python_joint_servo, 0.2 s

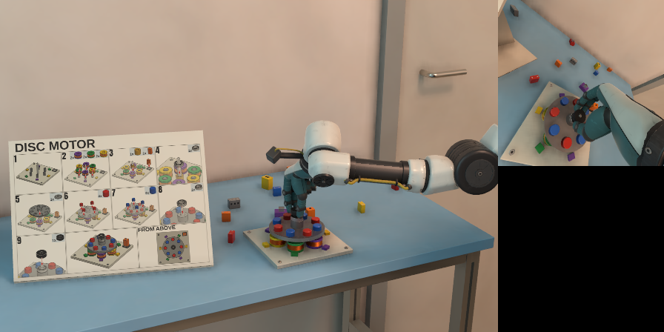R joints 45 -4 54 -39 -86 75, 618 -289 88, 1 0 -100, 30 -95 1, 20, tips 13 27 124, 25 61 126, 6 64 126, -10 43 56, -22 42 51. Torso joints 369. Base. Camera 699 1291 781, 1 -94 -35, -100 -1 -1
arm.servo_j([0.780, -0.077, 0.936, -0.685, -1.503, 1.302])
arm.gripper.move(0.020)
arm.move_thumb(0.013, 0.027, 0.124)
arm.move_index(0.025, 0.061, 0.126)
arm.move_middle(0.006, 0.064, 0.126)
arm.move_ring(-0.010, 0.043, 0.056)
arm.move_little(-0.022, 0.042, 0.051)
torso.move(0.369)
base.move(0.000, 0.000, 0.000)

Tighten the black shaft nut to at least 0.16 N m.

arm.servo_j([0.781, -0.077, 0.936, -0.683, -1.505, 1.302])
arm.gripper.move(0.005)
arm.move_thumb(0.024, 0.060, 0.110)
arm.move_index(0.020, 0.041, 0.118)
arm.move_middle(0.005, 0.044, 0.117)
arm.move_little(-0.021, 0.041, 0.051)
